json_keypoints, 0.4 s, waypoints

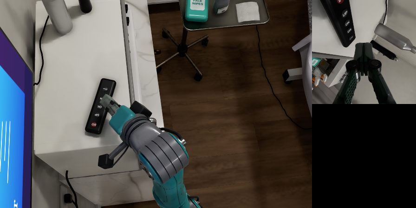R 902 375 1348, 73 45 -51, 19 59 78, 0. Camera 590 307 2083, 37 -5 -93, -12 -99 1
{"arm": {"points": [813.9, 322.0, 1409.2, 900.0, 369.6, 1339.9, 903.8, 381.4, 1355.6]}}

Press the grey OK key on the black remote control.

{"arm": {"points": [805.6, 346.3, 1401.5, 888.2, 397.0, 1330.0, 892.2, 408.7, 1345.7]}}
